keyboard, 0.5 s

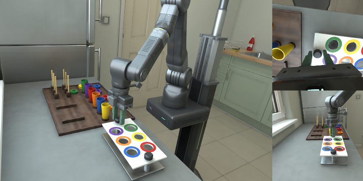R -32 446 735, 0 100 0, 66 0 -75, 38. Base. Camera 523, 4 39 92, 100 -9 0

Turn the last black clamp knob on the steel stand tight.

> x38
